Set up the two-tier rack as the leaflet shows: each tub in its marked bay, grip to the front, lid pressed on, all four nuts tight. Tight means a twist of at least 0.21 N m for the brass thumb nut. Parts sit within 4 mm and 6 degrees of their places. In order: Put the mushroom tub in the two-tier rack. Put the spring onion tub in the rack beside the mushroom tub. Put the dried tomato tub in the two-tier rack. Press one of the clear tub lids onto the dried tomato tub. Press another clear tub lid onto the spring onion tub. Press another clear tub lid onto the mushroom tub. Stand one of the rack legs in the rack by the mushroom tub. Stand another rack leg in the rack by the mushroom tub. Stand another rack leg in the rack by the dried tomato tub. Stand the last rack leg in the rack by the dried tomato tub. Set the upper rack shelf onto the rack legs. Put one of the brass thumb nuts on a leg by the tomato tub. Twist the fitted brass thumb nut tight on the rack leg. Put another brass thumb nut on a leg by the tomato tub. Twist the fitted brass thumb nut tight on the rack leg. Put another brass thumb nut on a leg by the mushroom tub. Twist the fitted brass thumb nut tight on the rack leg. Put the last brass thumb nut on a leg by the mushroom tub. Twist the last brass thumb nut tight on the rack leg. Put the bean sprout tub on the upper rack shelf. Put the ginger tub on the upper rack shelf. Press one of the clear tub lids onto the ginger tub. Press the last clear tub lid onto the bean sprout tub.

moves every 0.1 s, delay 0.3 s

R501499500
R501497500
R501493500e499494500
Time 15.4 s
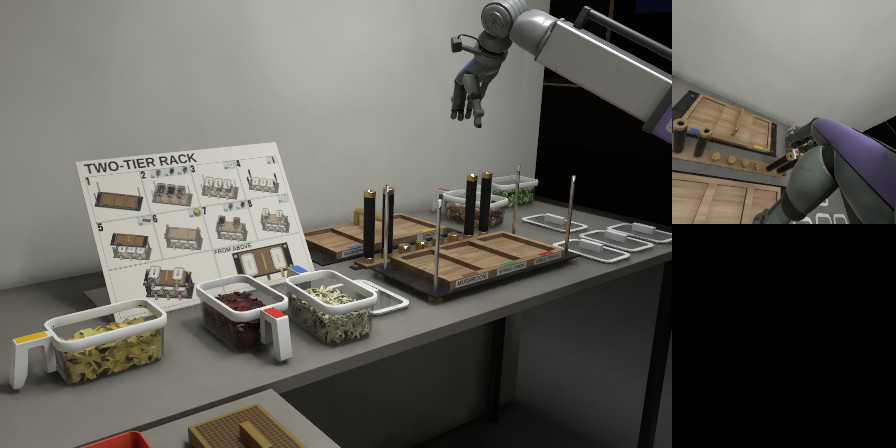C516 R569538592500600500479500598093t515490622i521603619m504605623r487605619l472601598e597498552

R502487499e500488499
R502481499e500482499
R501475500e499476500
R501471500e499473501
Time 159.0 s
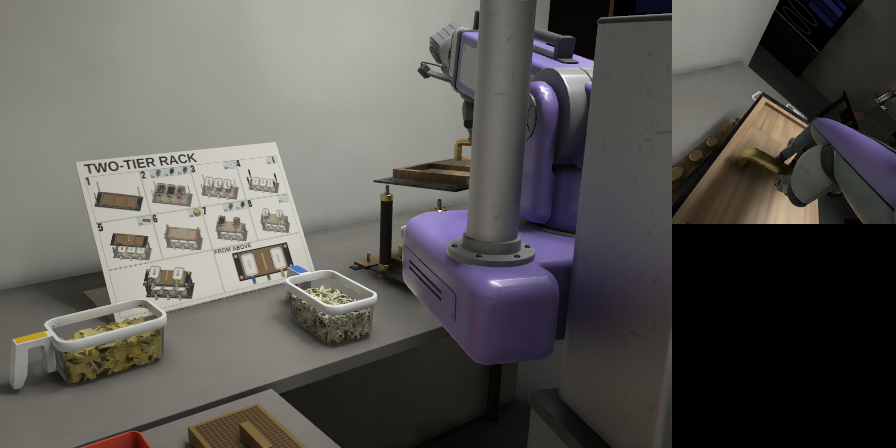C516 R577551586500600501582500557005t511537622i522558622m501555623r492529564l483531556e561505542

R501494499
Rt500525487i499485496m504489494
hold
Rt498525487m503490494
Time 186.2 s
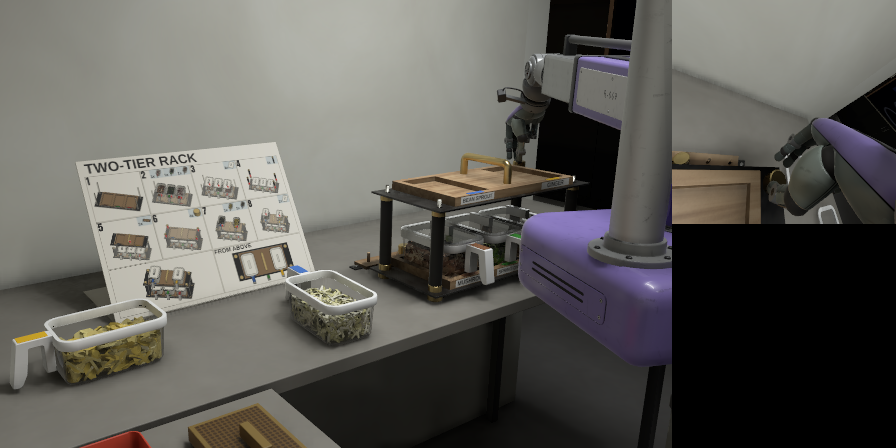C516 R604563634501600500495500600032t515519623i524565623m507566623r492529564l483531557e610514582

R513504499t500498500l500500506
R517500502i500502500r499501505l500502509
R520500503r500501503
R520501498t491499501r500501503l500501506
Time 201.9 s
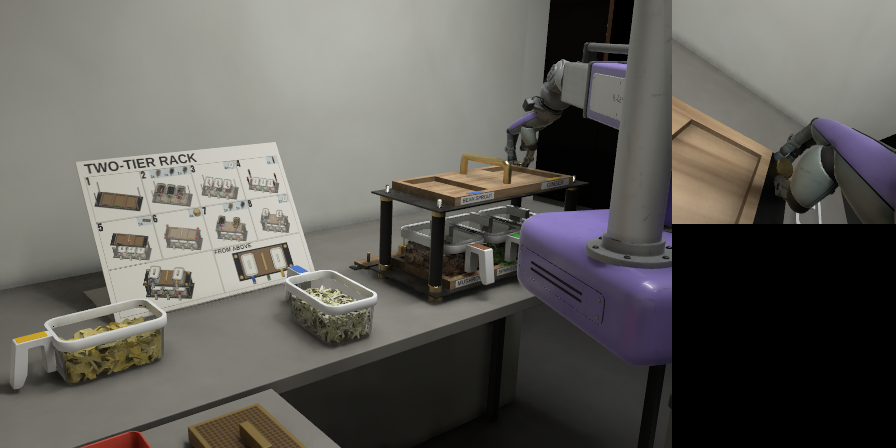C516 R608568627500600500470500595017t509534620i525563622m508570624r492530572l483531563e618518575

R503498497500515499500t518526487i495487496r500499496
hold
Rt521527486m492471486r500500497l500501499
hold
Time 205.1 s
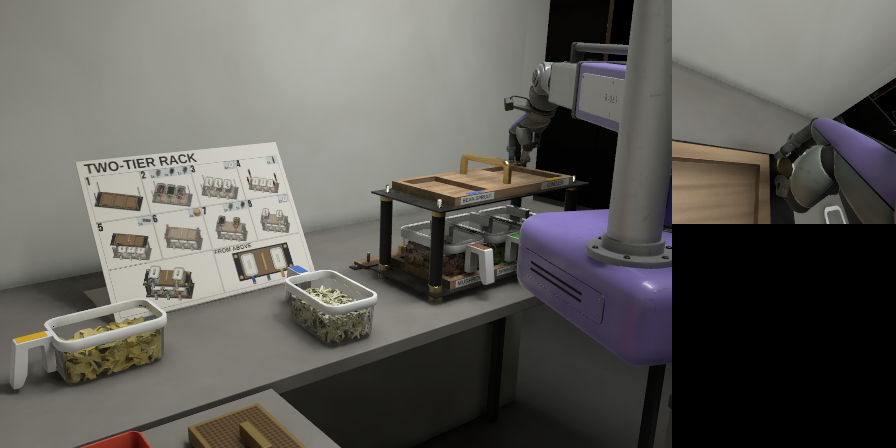C516 R608568627500600500500500600017t508535619i525565622m503569624r492528568l483530559e611518573

R503498497500502500500
Rt517525487i496481494r500501497
hold
R502498499500500499500t510513495i497490498m502488496r500500499
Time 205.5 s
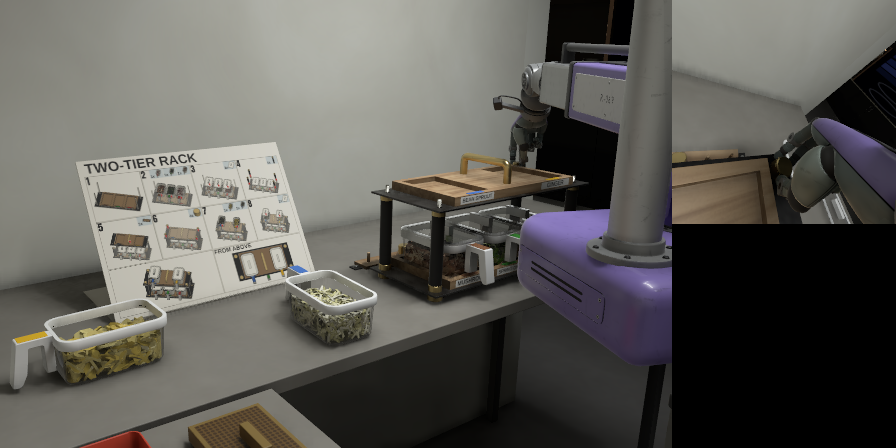C516 R608568627500600500511500599016t508536619i525565623m502567624r492528566l483531557e610518573

R502498502500496499500t499500500i499500500m500501500r500500501
R502498503500495500500t499500500i499501500
R502497503t500500499i499502500m499502500
R501494502499499500500t501501499
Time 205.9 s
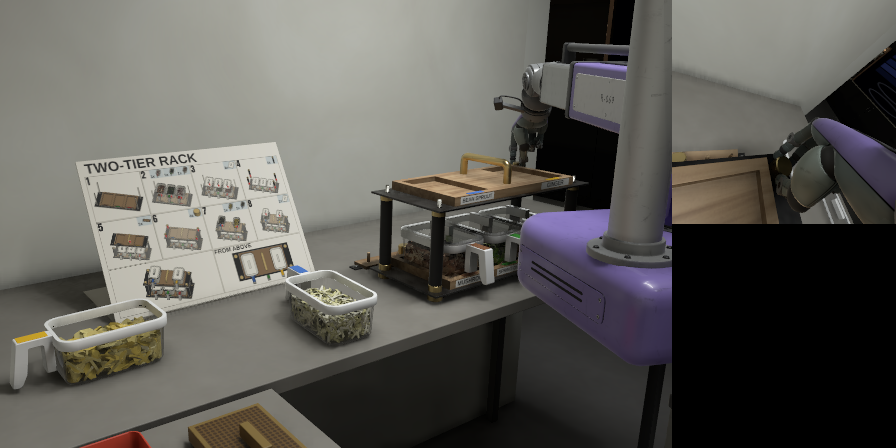C516 R609568627500600501510499600016t509535619i526565623m502567624r492529565l483531557e611518573

R501489501i500501500m500502500
R499481500500501500500t501500499i500504500m500504500
R495475500500504500500t504492500i500508500m502507499r500500503l499501504
R487477500500508500500t505489502i499508500m503506500l500500508
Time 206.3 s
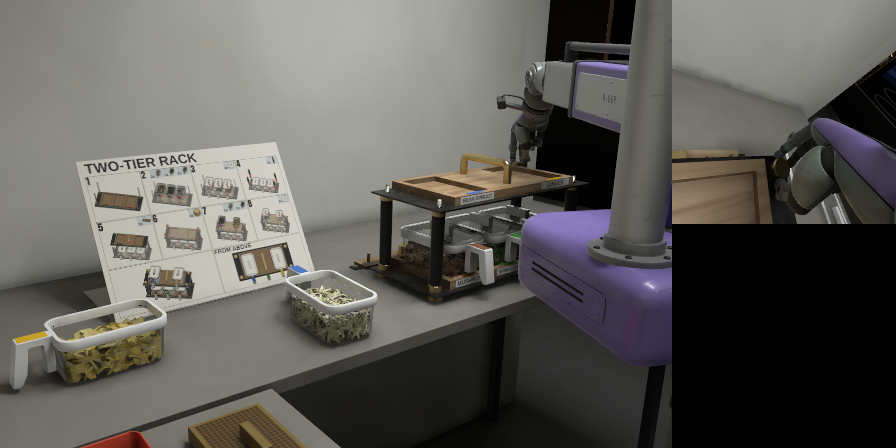C516 R609567628500600500505500600023t507530620i525567623m502569624r492529566l483531557e612516575

R478487501500514499500t505491502i499505500m503503499r499502509l500499508
R471497501501518499500t504495502i499501500m503500500l500500508
R469501502501519499500i499499500r499502506l500501504
R469501502500519499500r500501503l500502504
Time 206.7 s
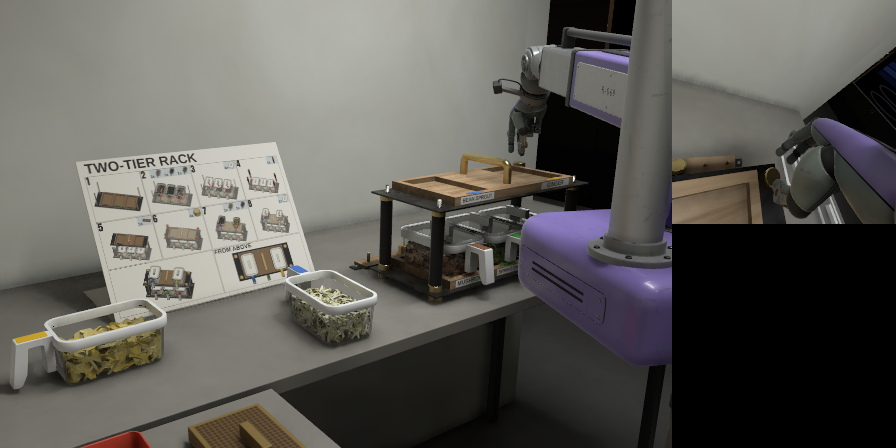C516 R605558628500600500513500599036t512524620i525575623m504575623r492529569l482531562e604510576

R469501502500519499500r500501502l500501502
R470502501500519500500l500501502
R470502501500519500500l500500502
R471503502500519499500
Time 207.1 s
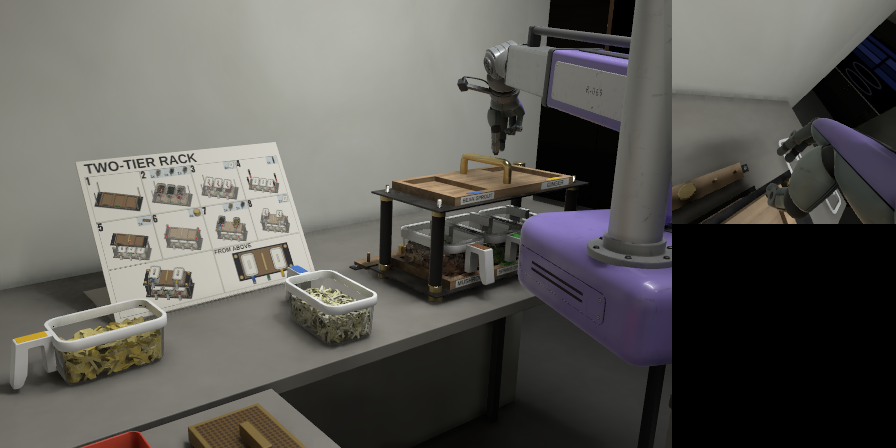C516 R592559630501600500540500592039t514521622i524575623m506575623r491531577l482532568e586510578

R473504502500519499500
R475506502499520500500l500500501
R477508501499519500500
R481512501499519499500
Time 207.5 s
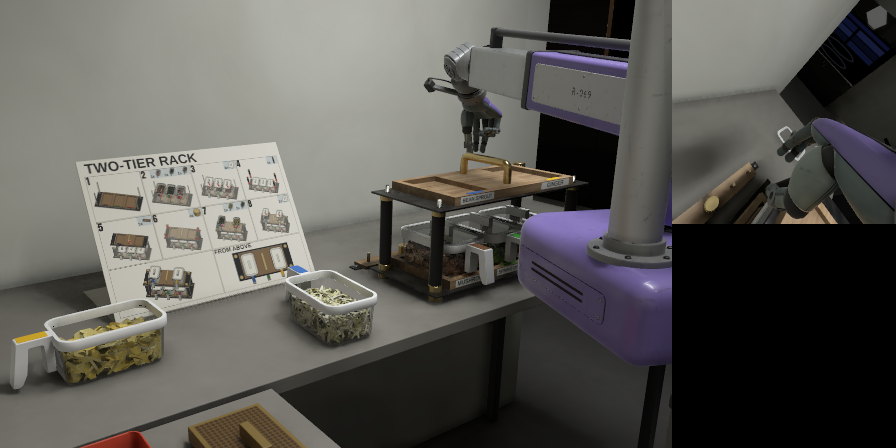C516 R580560631502600500564499577039t514520622i524575623m506575623r491532578l482532570e569512584

R487518500500519499500
R494527499499519499500
R500537497498519498500
R504544495498518497500
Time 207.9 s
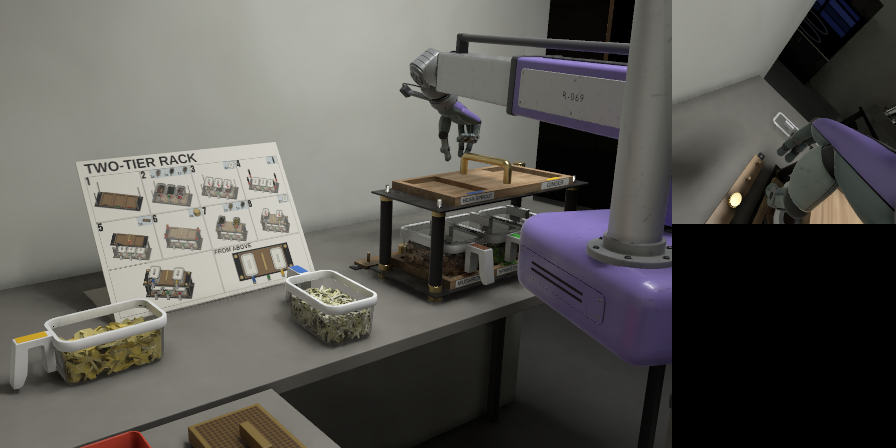C516 R571565631503600498583499556039t514520622i524575623m506575623r491532578l482532570e556517591

R505550493497518497500
R506552492498517498500
R506550493501514500500
R506542493504510503500
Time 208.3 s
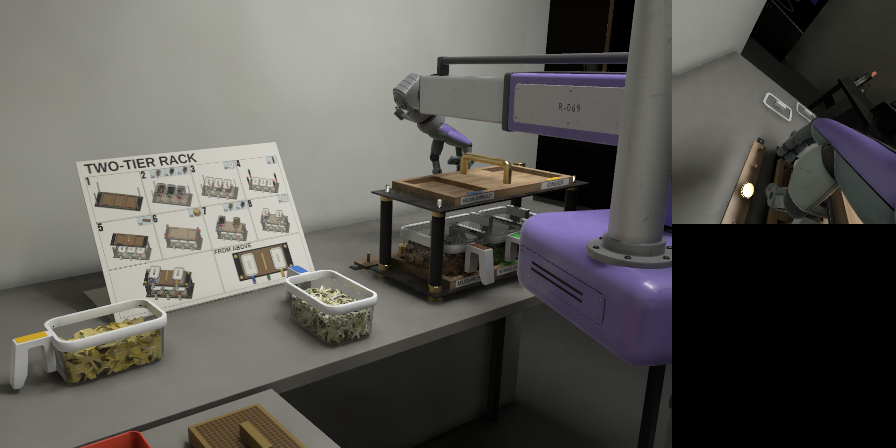C516 R570582630505600495595497532039t514521622i524575623m506575623r491532578l482532570e552533598

R505532494506506505500
R504518496505503504500
R502507498
hold
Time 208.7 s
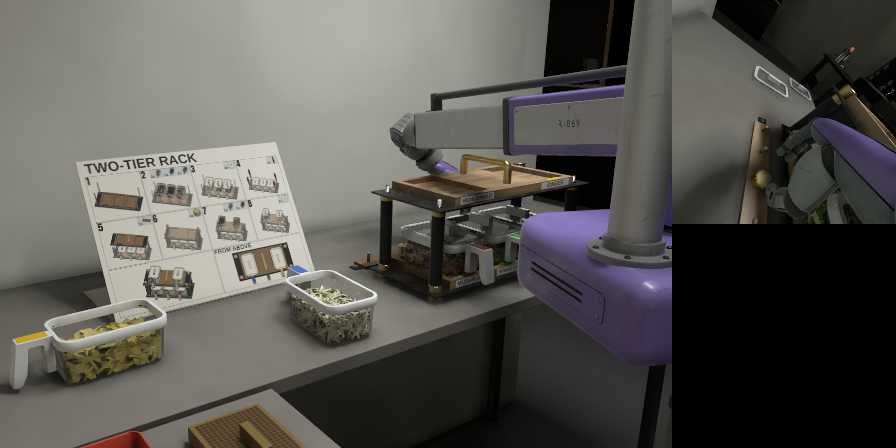C516 R572601627503600497599498513039t514521622i524575623m506575623r491532578l482532570e553549598

hold
R501499499
hold
hold
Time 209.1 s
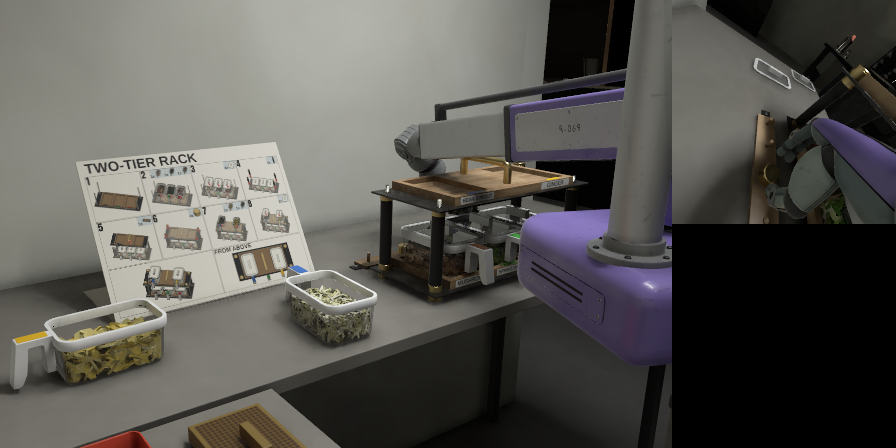C516 R572605627500600500599500512039t514521622i524575623m506575623r491532578l482532570e554550597

hold
R502498500
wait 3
R500505499
R500512499t501502500i500499500m500498500
R500514499t501505500i500495500m500494500
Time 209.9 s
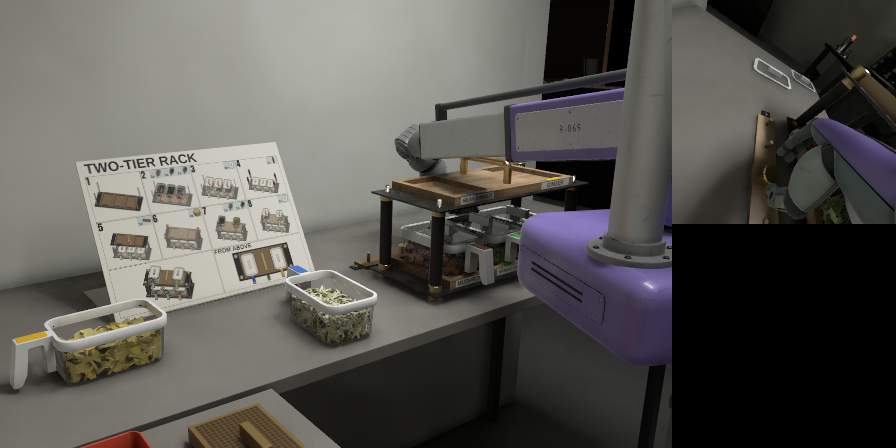C516 R573605627500600500599500512039t514521622i524575623m506575623r491532578l482532570e554550597

R501512499
R501507499t500505500i500495500m500494500
Rt500504500i500495500m500494500
Rt500504500i500495500m500494500
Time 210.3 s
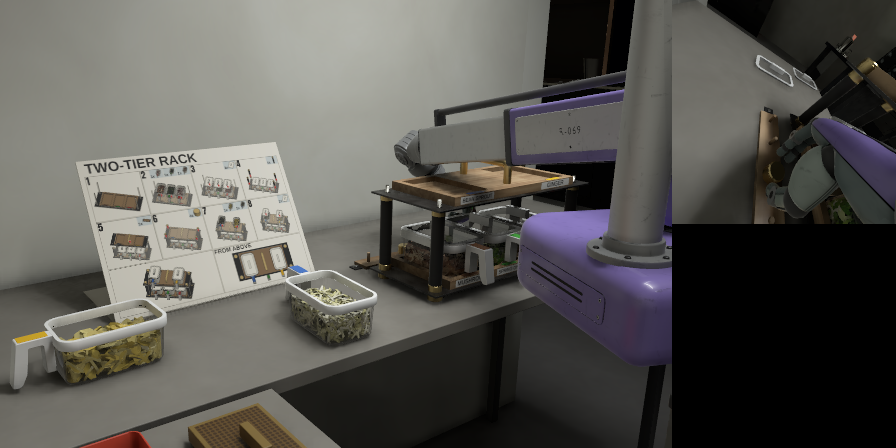C516 R572610627500600500599500512034t515523622i524572623m506571623r491532578l482532570e554555597

Rt500504500i500495500m500494500
Rt500499500i500495500m500500499
Rt500503499i500499500m500497499
Rt500508498i500497499m500495498r500499498l501500499
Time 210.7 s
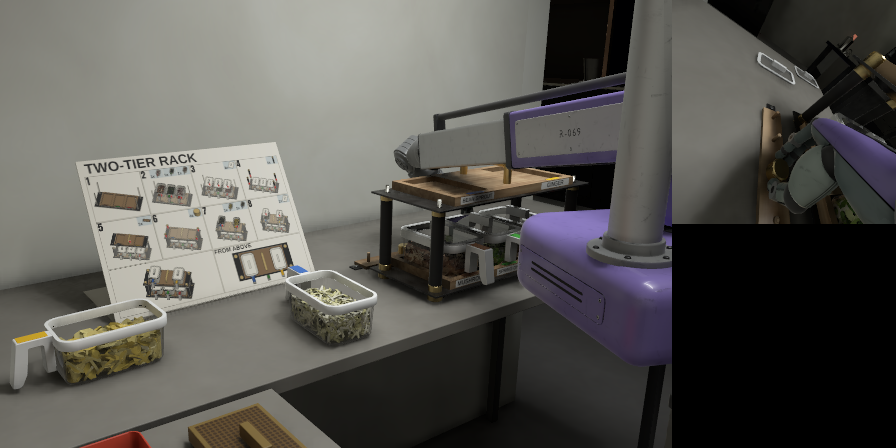C516 R572611627500600500599500512024t515527622i524567623m506566624r491532578l482532570e554556597

Rt501512497i499496499m500493498r500499496l502499496
Rt501509497m500495498
Rt501509497i499495499m500494498r500499496l502499496
Rr500499496l501499496
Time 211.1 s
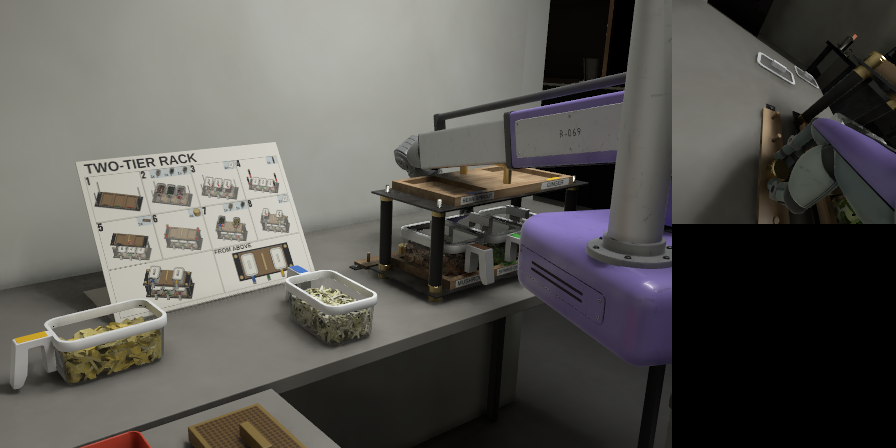C516 R572611627500600500599500512023t515527622i524566623m506565623r491532578l482532570e554556597

Rr500499496l501499496
Rt501510498m499493498r500499496l501499496
R501493500i499494499r500499496l501500497
R501483500r500499496
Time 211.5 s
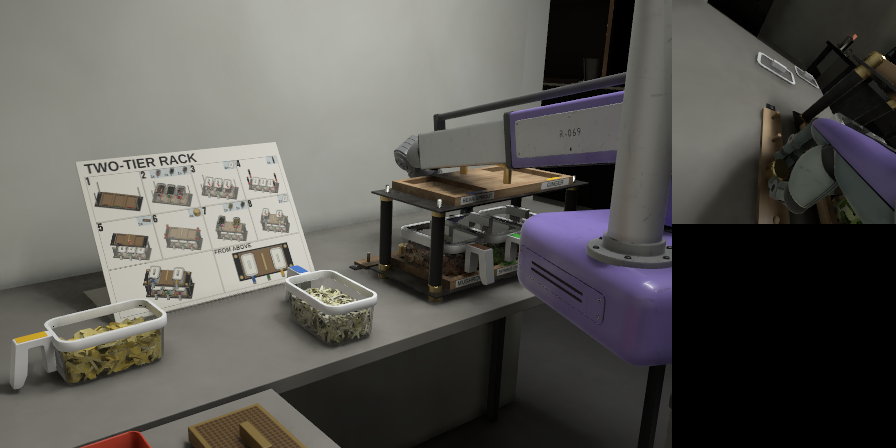C516 R572611627500600500599500512022t515528622i524565623m507565623r491530573l483530564e554556597

R500471501498498498500t500511497r500499496l500501498
R499461502494496496500r500499496
R497453505493492496500t500512496r500500496l500501498
R496448506497488498500t501513496i499494499r500500496
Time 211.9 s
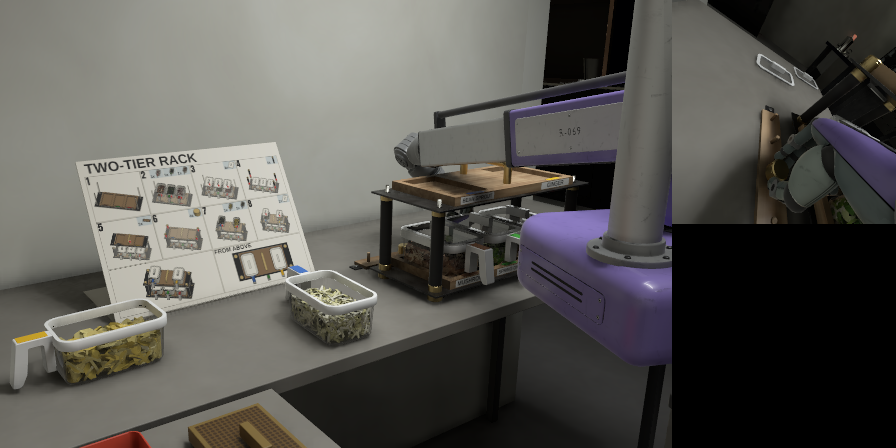C516 R572607627500600500599500512021t516528622i523565623m506564623r492529569l484530560e554550597

R496445506500485501500
R497446505502483503500m500493497r500500497
R501450503503482503500
R505457500502482502500
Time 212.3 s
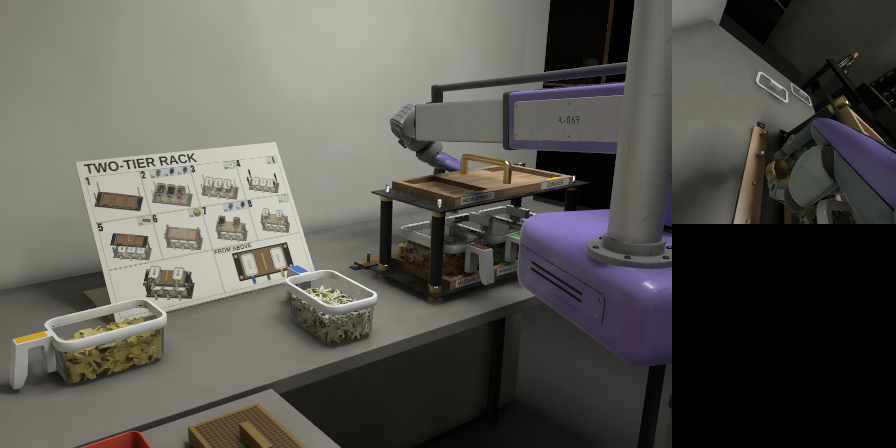C516 R571587629505600494597497526021t516529622i523565623m506564623r492529566l483531557e552533598

R509463496501481502500
R512468494501481501500
R514471492501481501500
R515473491501481500500
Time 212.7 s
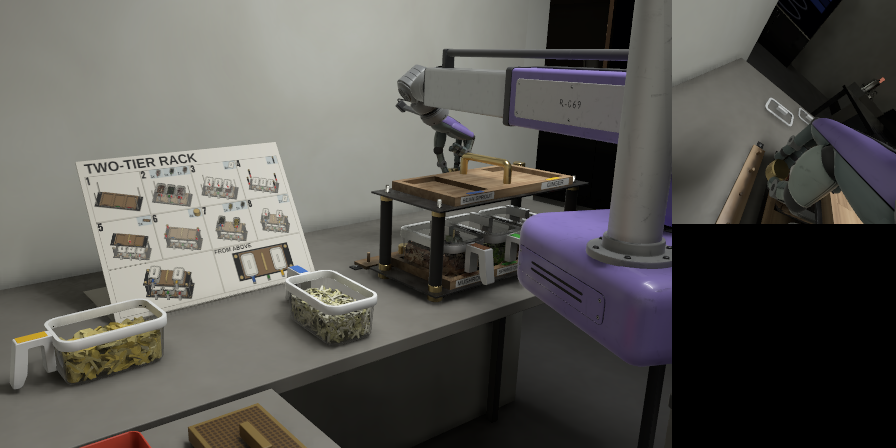C516 R571568631503600497587499550021t516528622i523565623m506564623r492528565l483531557e558516590

R517475490501482500500
R518477490500482500500t499513496
R519479489500481501500
R520482489500481501500
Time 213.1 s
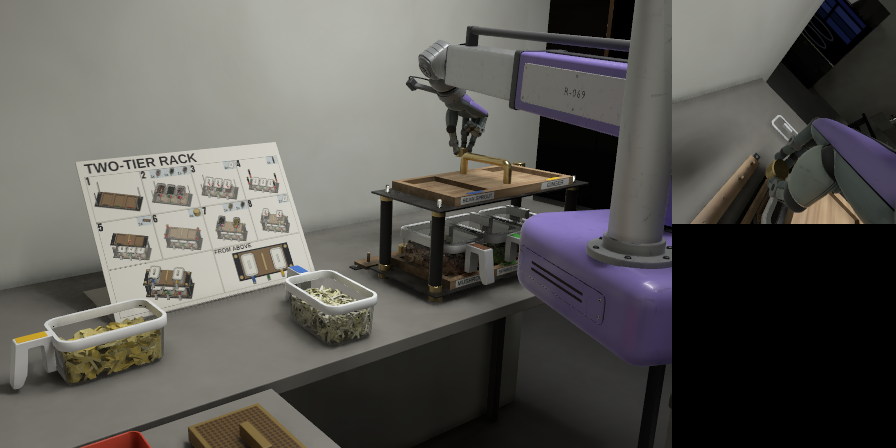C516 R577556627503600499570499572021t516528622i523565623m506564623r492528565l483531557e568507581

R521484488500481501500
R523487487500482500500
R524489486501482500500
R525492486500481501500
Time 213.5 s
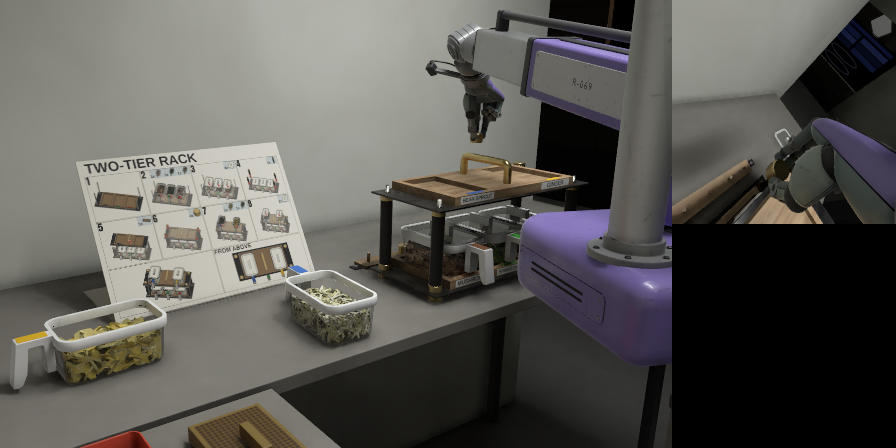C516 R584549623502600499548500588021t515529622i523565623m506564623r492528565l483531557e581501572

R526494486500481501500
R528496485500481501500
R529497484500481500500
R529498484500482500500
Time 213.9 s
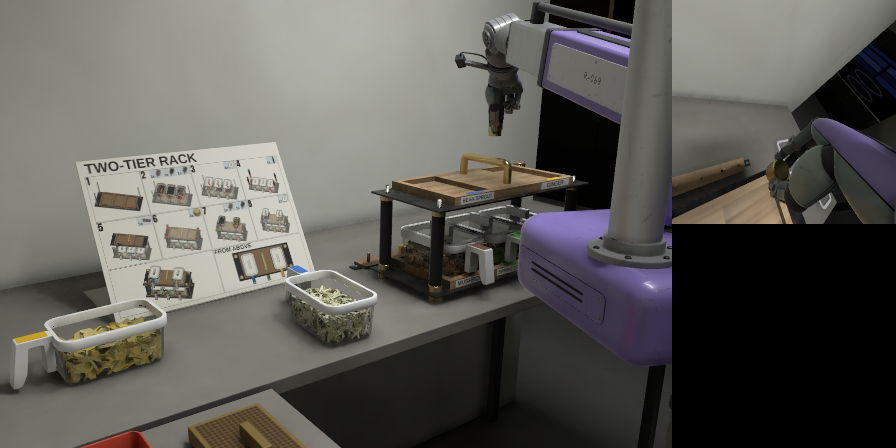C516 R594545618502600500522499598021t515529622i523565623m506564623r492528565l483531557e596499564

R529499484499481500500
R529499484499481501500
R529499484500481501500
R528500484500481500500
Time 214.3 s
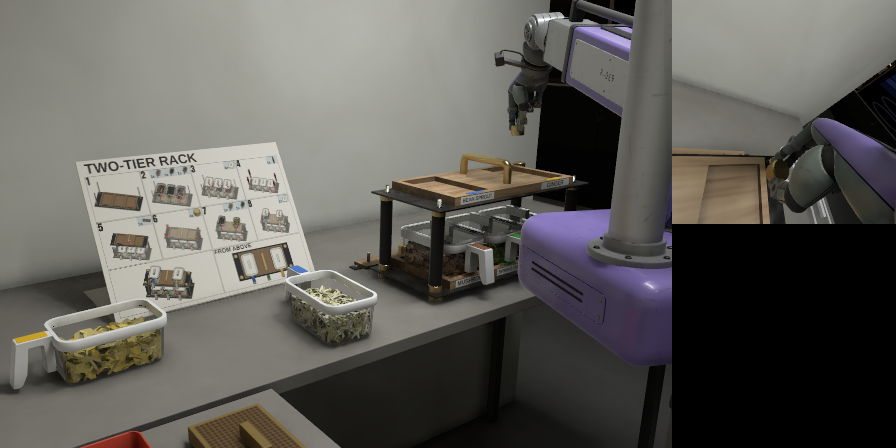C516 R605544612502600501495499600021t514529622i523565623m506564623r492528565l483531557e612499558

R527501485499481500500t502512496m500493498
R526503486499481500500
R524505487499481501500
R521507488499481501500
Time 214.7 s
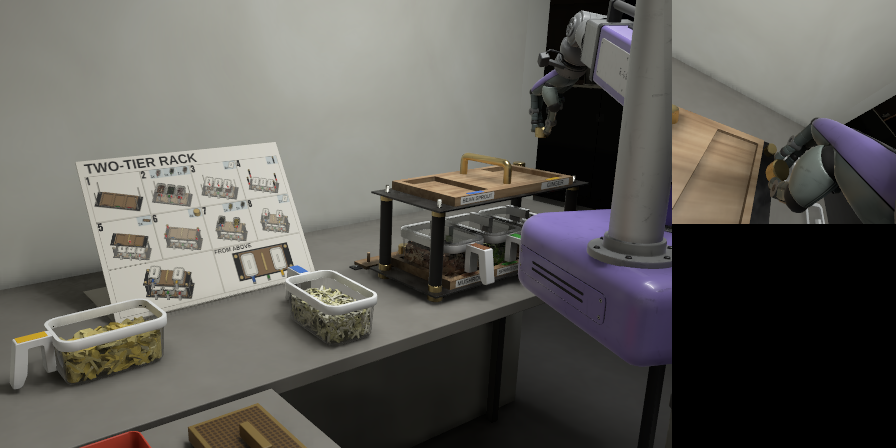C516 R617544605501600501468499595021t514529622i523565623m506564623r492528565l483531557e628499555

R519509490500482500500
R516512491500482500500
R513516493499482500500
R509519495499483500500
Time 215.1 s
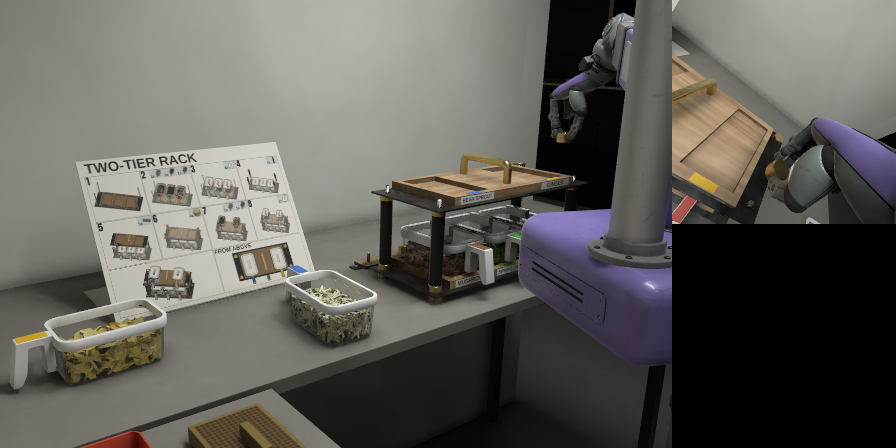C516 R626547600500600501443499582021t516529622i523565623m506564623r492528565l483531557e641501555

R505516497499487500500
hold
hold
R500498499500500500500
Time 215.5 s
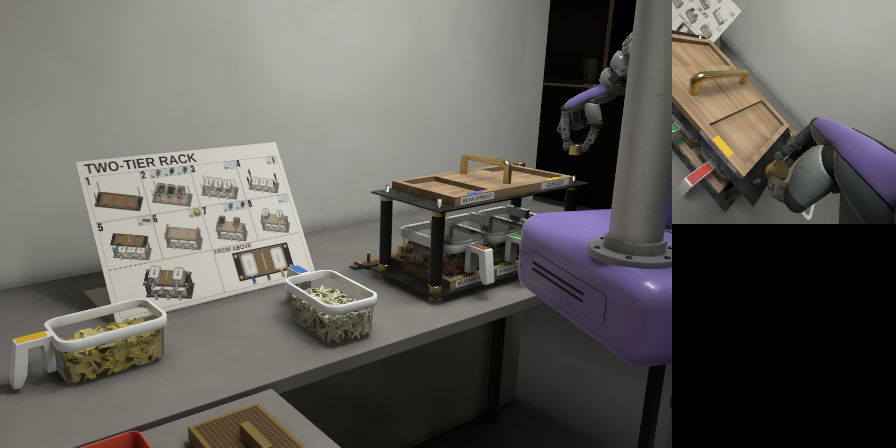C516 R631554597500600501424500565021t516529622i523565623m506564623r492528565l483531557e647507558

hold
R500500500
R500507501
R499514501501500501500t500512496i499493498
R499516500
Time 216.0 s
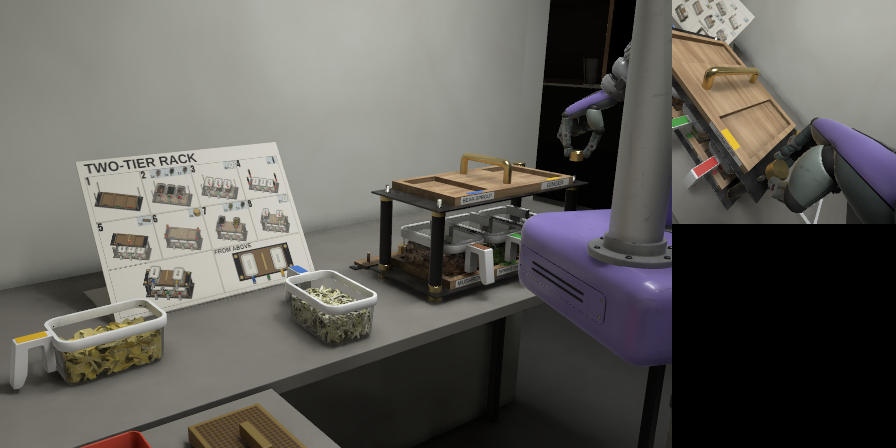C516 R631555597500600500422500563021t516529622i523565623m506564623r492528565l483531557e648508559

R500515500501500501500
R501511500
R500507499
R500505499
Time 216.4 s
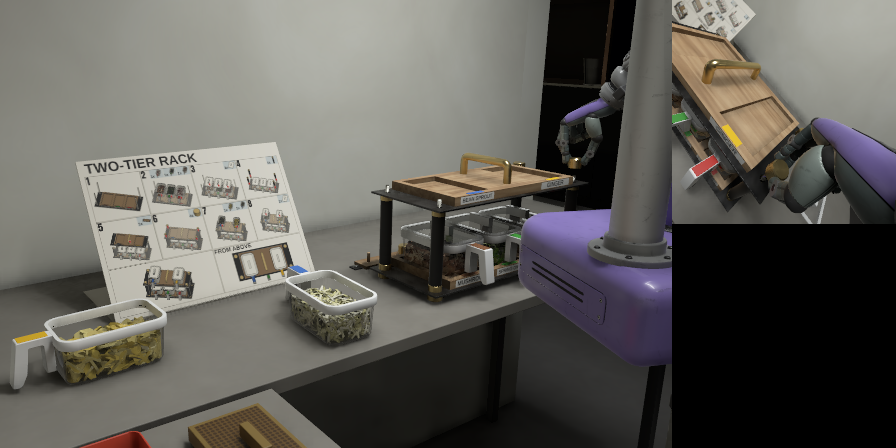C516 R630561598499600501422499563021t515528622i523565623m506564623r492528565l483531557e648513559

R500505499
R500506499
R500506499500501500500
R500504500500504500500
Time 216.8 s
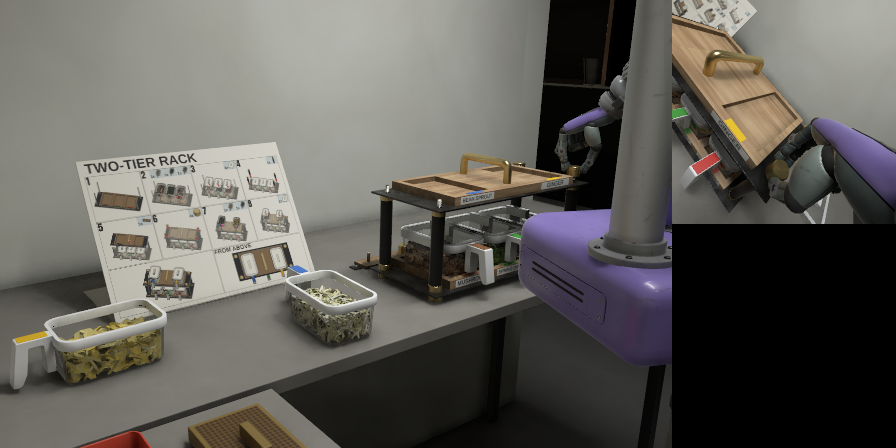C516 R630565598499600501422498563021t515528622i523565623m506564623r492528565l483531557e648516558

R501501500500510500500
R501501500500527500500
R501501500500543500500
R500500499501551499500
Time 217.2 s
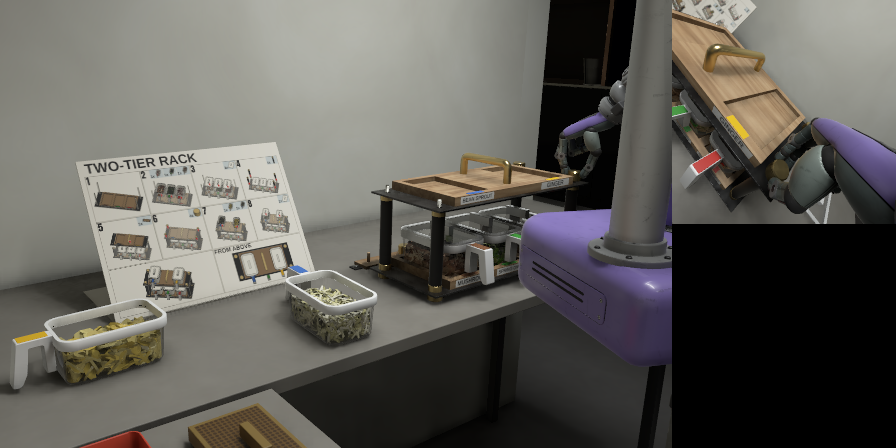C516 R630567598499600501425498566021t515528622i523564623m506563623r492528565l483531557e647518557

R500500499501550499500
R500500500501532500500
R500500500501513500500
hold
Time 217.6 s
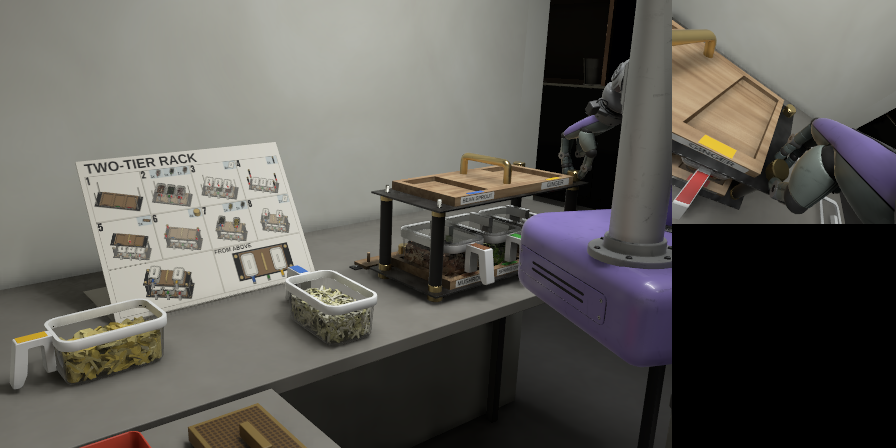C516 R631567598500600501475499597021t515528622i523564623m506564623r492528565l483531557e634518546

hold
R501499500500501500500t501510498i500496499m500495498
R501498499t500503500i500499500m500498500r500500499
R500494499t500499500i500501500m500501500r500500501l501500500
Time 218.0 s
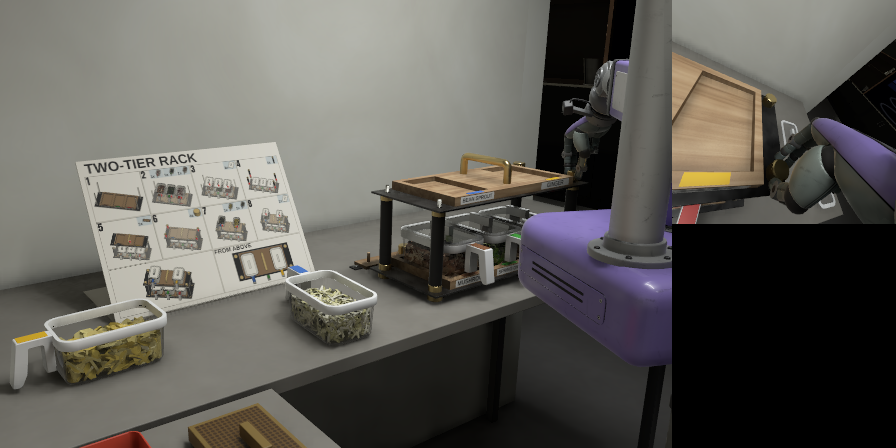C516 R631567598500600502495498600021t514528622i523564623m506563623r492528565l483531557e632518544

R498490502500499500500r499500500l500500499
R488489516499499500500t500499499m500501499r500500499l499500500
R478493528498500500500i500501500r500500499l500500501
R482502524t501500499i500504500m500503500l500500501
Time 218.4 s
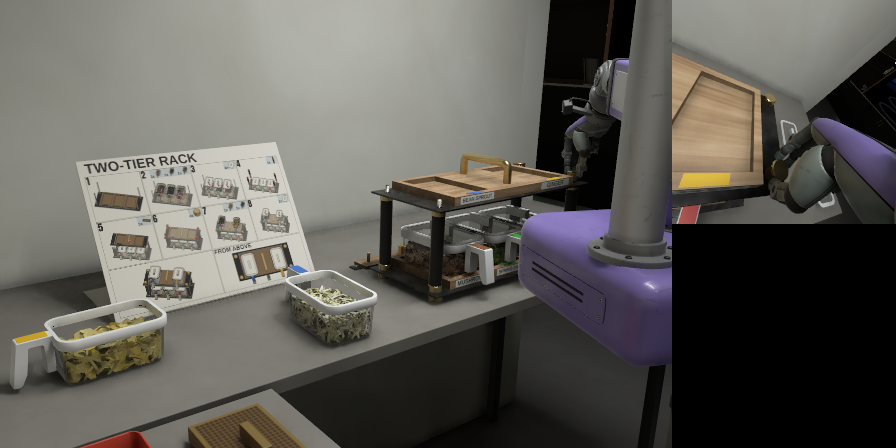C516 R631565598500600502496498600024t514526622i524565623m506565624r492528566l483531556e631516545

R493511511t502504499i500508500m500508500r500500503l501500504
R506510502m500509500r500500505l500500505
R513503500i500505500r500502508l500500509
R516500502i500503500r500502506l499500505
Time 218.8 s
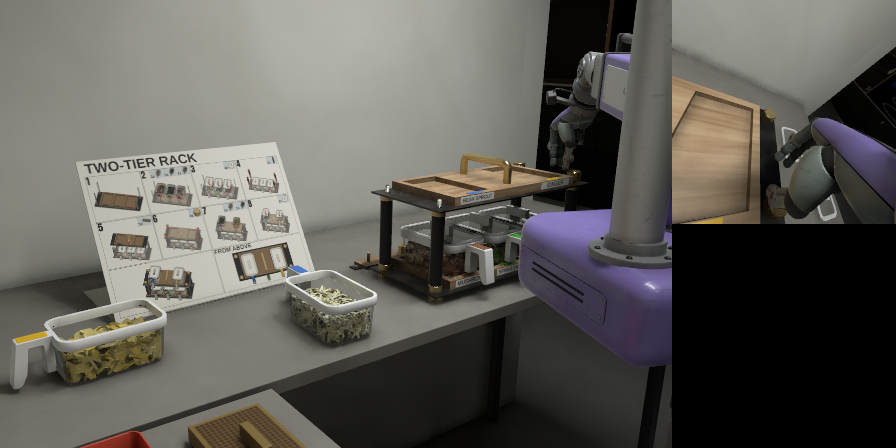C516 R624564606500600500495500600029t514523622i524567623m506566623r492528565l483531557e627516554

R519501503r500501505l500501508
R519501498t491498501r499501503l500501506
R517501490t489494501r499501504l500501506
R510501483t486488502l500501502
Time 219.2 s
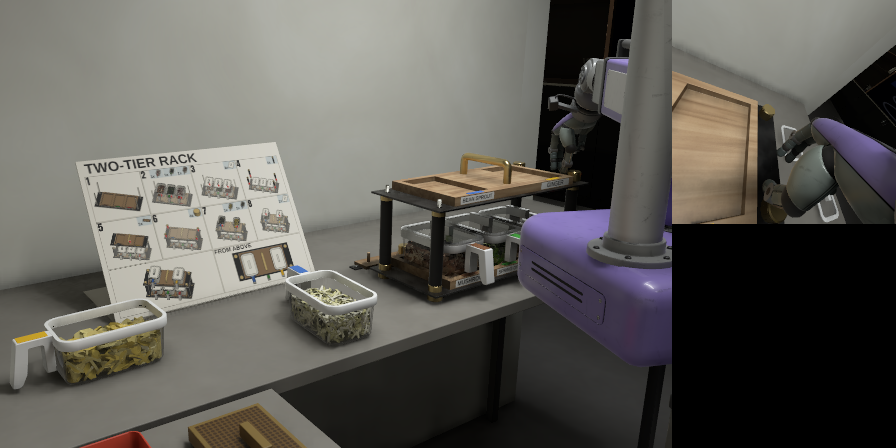C516 R628566607499600500495500600036t524524621i524574623m506575623r492530573l482531564e631517555

R500501481t487481503l500501502
R490502485t492475504
R484502493t499474504
R484501503t505483503
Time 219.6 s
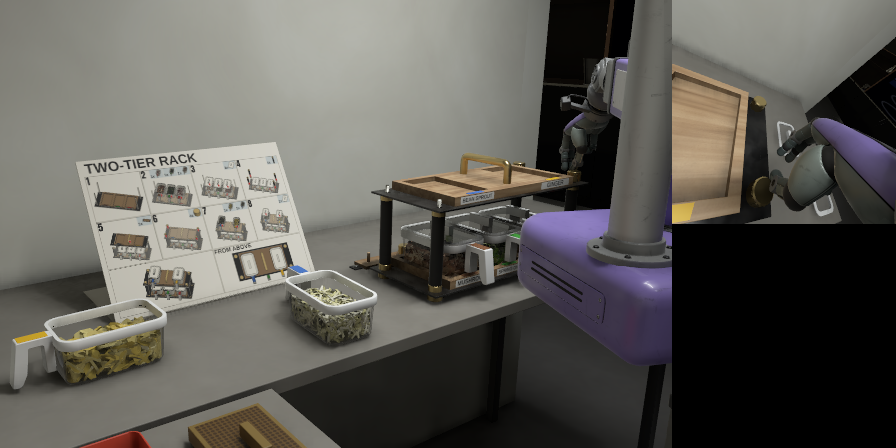C516 R633566604500600501496499600023t512537618i524575623m506575623r491531578l482532569e634516550

R488498510t508493502
R493491510t508501501
R496485508t509507500
R495489506t506512499
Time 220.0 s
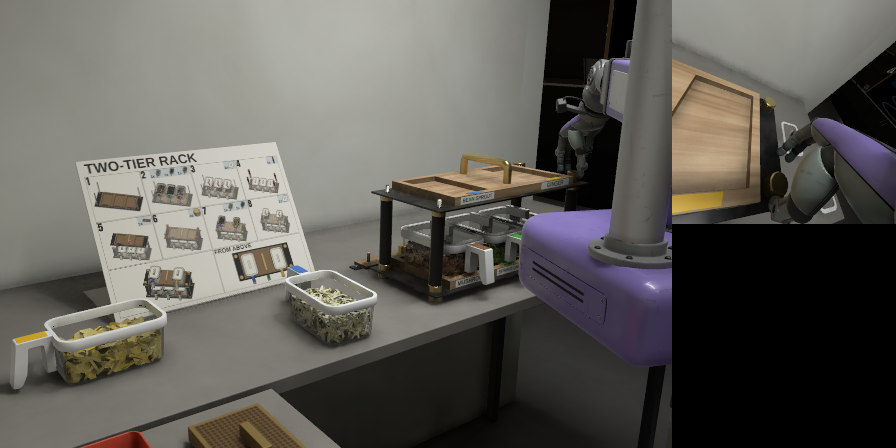C516 R628566603500600500495500600052t506507623i524575623m506575623r491531578l482532570e629517551

R492498504t503511499
R494507501t500509499
R499512500
R507509500
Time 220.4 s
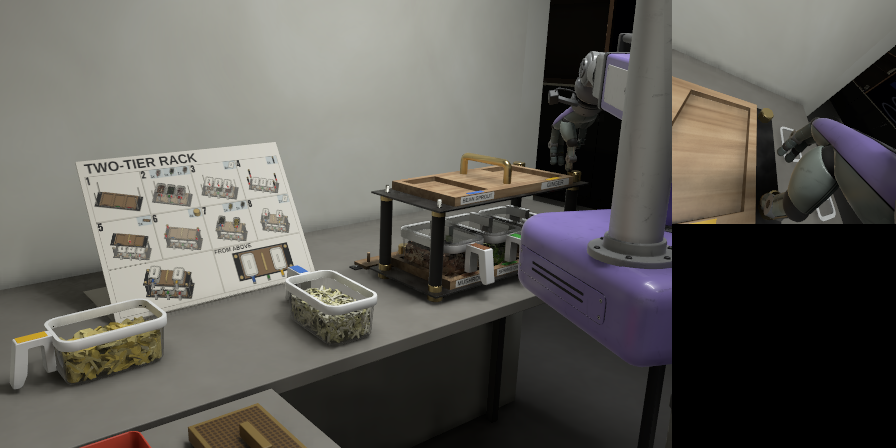C516 R625563606500600500495500600047t516513623i524575623m506575623r491531578l482532570e627514553

R513504500
R516501502t499501500
R519501503
R519501498t490500500
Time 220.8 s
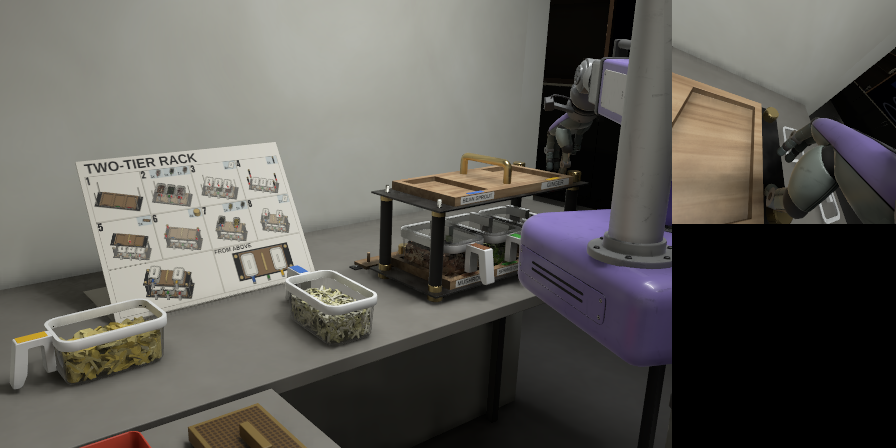C516 R626566606500600500495500600040t518520622i524575623m506575623r491531578l482532570e628517554

R517501490t488495501
R510501484t486488502
R501501481t486481503
R491502485t490476504
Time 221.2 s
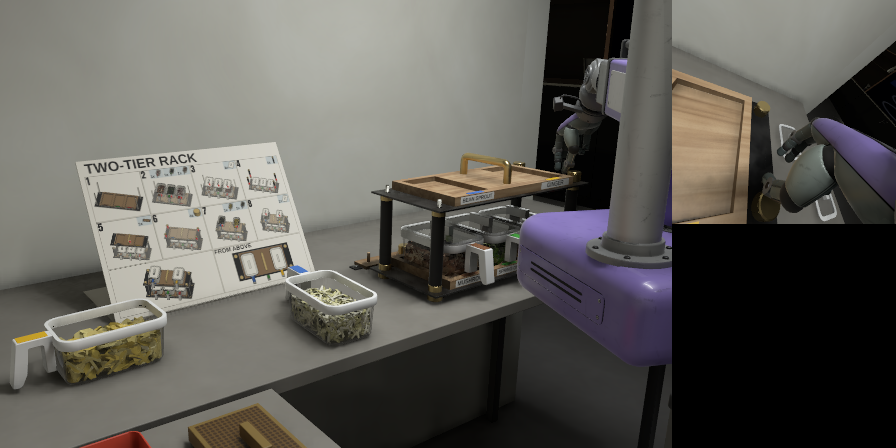C516 R631566607499600500496500600027t524533619i524575623m506575623r491531578l482532570e633517554

R484501492t497473505
R483501502t503479503
R487499509t509490502
R493491511t511499501
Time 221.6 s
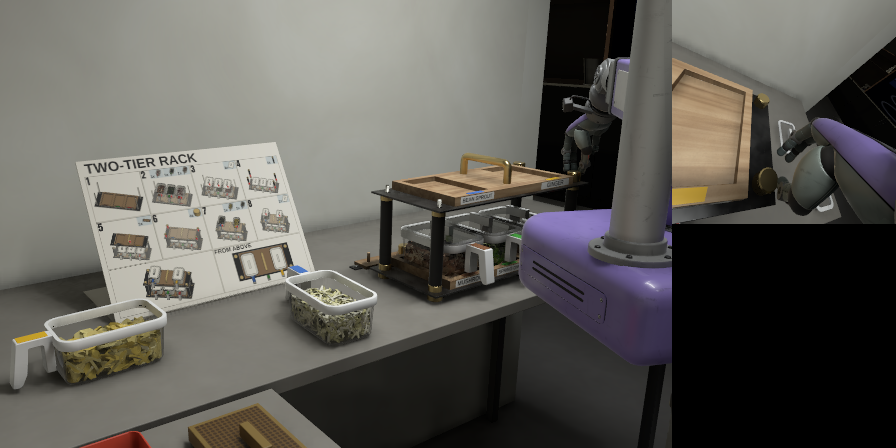C516 R631566602500600500495500600038t502522620i524575623m506575623r491531578l482532570e631517549

R495485508500500500500t512506501
R494489506t509512499
R492498504t504512499
R495507501t500510499
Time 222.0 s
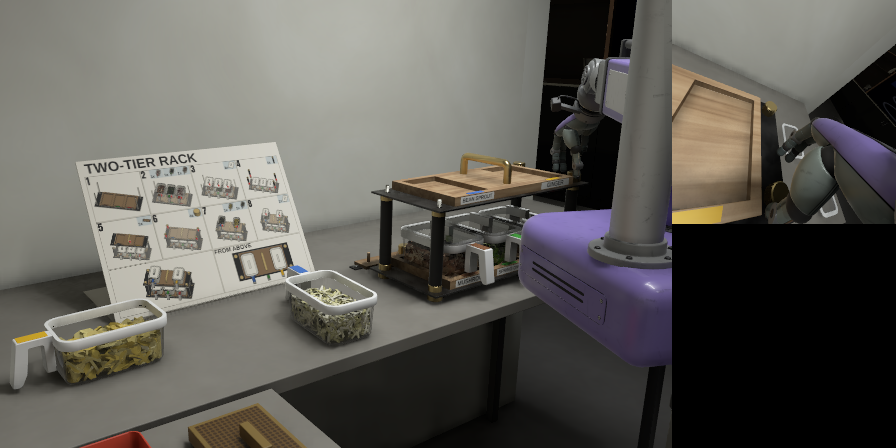C516 R627565604500600500495500600057t509503623i524575623m506575623r491531578l482532570e629516552

R499512500
R507509500
R513504500
R516501502
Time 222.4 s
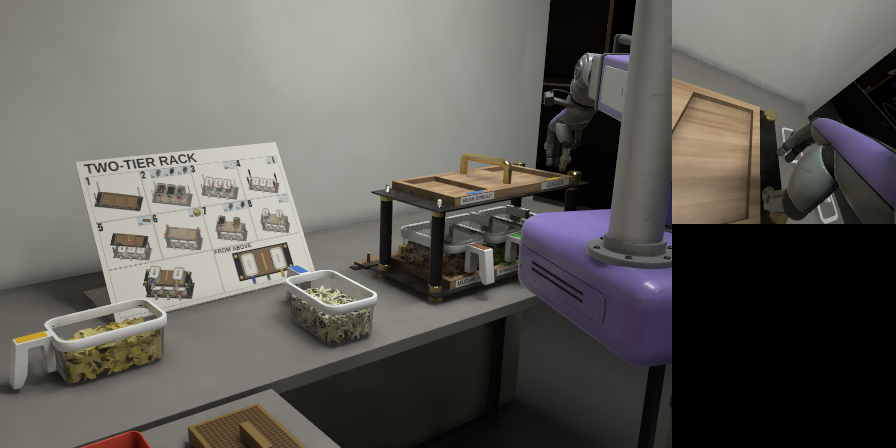C516 R624565606500600500495500600041t516518622i524575623m506575623r491531578l482532570e627516554

R518501503t495500500
R519501498t490500500
R518501491t488496501
R511501484t486489502
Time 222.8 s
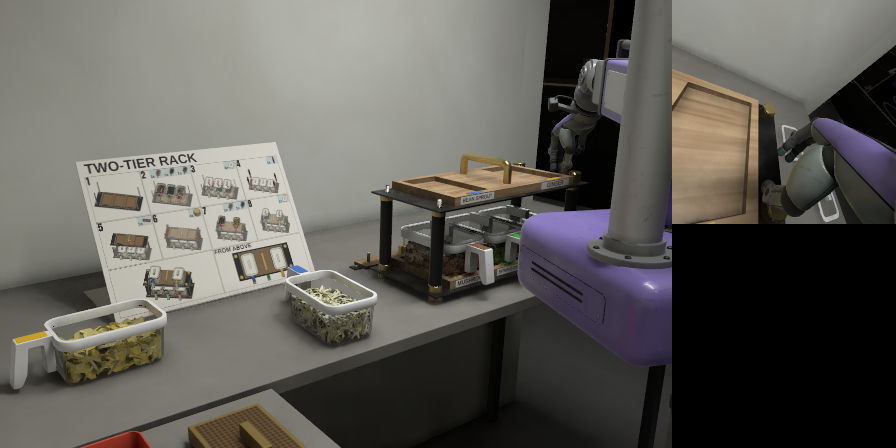C516 R628566607500600500495500600038t525522622i524575623m506575623r491531578l482532570e630517555

R502501481t483482503
R491502485t486475504
R484501491t493470505
R483502501t500472504
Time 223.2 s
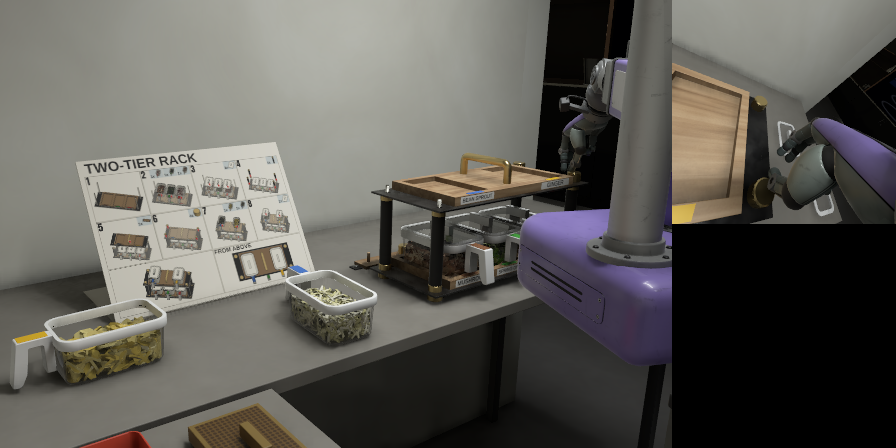C516 R633566604500600500496500600020t516540617i524575623m506575623r491531578l482532570e633517551

R487500509t507484503
R493492511t511495502
R495485508t513503501
R494488506t513510500
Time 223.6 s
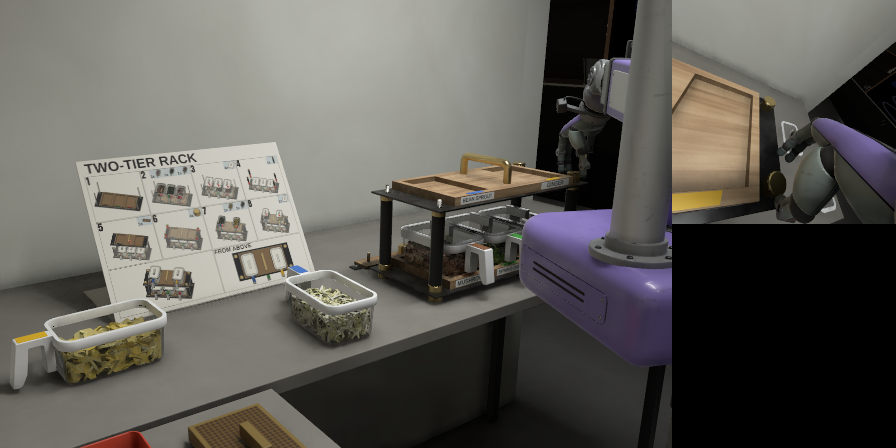C516 R628567602500600500495500600052t501508621i524575623m506575623r491531578l482532570e629517551

R492498504t508513499
R494508501t502512499
R499512500t499509500
R507509500t498506500
